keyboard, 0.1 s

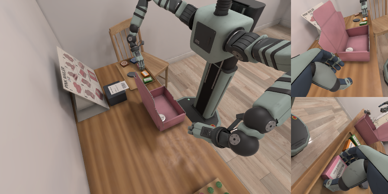R -78 710 919, 0 100 0, 43 0 -90, 53, tips 13 7 105, 18 72 105, 3 72 105, -10 72 102. L 188 556 285, 18 91 38, 91 0 -42, 31, tips 13 -18 104, 18 -60 105, 3 -61 105, -10 -62 102. Base. Camera 1528, -5 76 65, 100 6 0

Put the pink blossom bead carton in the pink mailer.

R> d1 r9 s1 x15
